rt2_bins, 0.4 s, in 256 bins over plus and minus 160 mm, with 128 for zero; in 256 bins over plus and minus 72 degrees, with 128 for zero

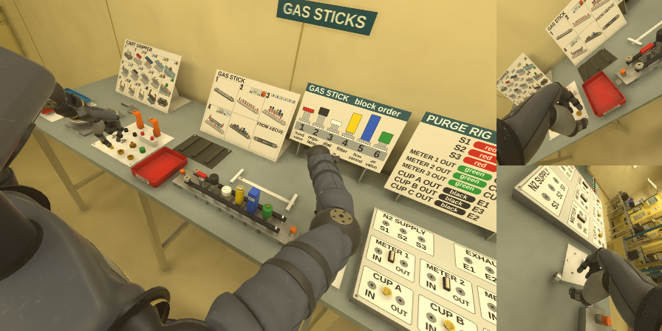R 617 -294 886, -18 6 -98, -30 -95 0, 20, tips 15 22 124, 15 72 125, 7 44 74, -10 40 66, -21 39 59. L 400 390 1035, 0 0 -100, -100 -1 0, 8, tips 15 -30 124, 15 -64 125, 6 -43 74, -10 -40 66, -22 -39 59. Base. Camera 67 -277 1520, 67 34 -66, 51 -85 8

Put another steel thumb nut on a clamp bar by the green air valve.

0 128 128 128 128 128 128 201 128 128 128 128 128 128 128 128 128 128 128 128 128 128 128 128 128 128 128 128 128 233 128 128 128 128 128 128 128 128 128 128 128 128 128 128 128 150 128 128
